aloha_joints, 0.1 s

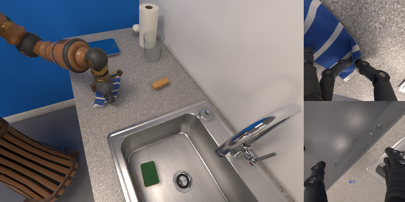R joints 54 0 61 0 -115 -90, 700 -236 1136, 0 0 -100, 0 100 0, 126, tips 0 -75 145, 23 74 147, 0 74 147, -23 74 147. L joints 3 22 102 -158 103 -23, 457 354 929, 0 0 -100, 89 -46 0, 0, tips 0 8 145, 23 -90 139, 0 -8 146, -23 -91 138. Torso joints 928. Camera 766 8 1507, -17 58 -80, 93 35 6
[0.047, 0.378, 1.778, -2.755, 1.806, -0.399, 0.00, 0.000, 0.008, 0.145, 0.023, -0.090, 0.139, 0.000, -0.008, 0.146, -0.023, -0.091, 0.138, 0.938, -0.002, 1.070, -0.002, -2.008, -1.573, 1.00, 0.000, -0.075, 0.145, 0.023, 0.074, 0.147, 0.000, 0.074, 0.147, -0.023, 0.074, 0.147, 0.928]

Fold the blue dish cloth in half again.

[0.029, 0.418, 1.817, -2.712, 1.820, -0.410, 0.00, 0.000, -0.023, 0.124, 0.023, -0.084, 0.142, 0.000, 0.036, 0.112, -0.023, -0.084, 0.142, 0.935, -0.002, 1.077, -0.002, -2.011, -1.572, 1.00, 0.000, -0.075, 0.145, 0.023, 0.074, 0.147, 0.000, 0.074, 0.147, -0.023, 0.074, 0.147, 0.927]
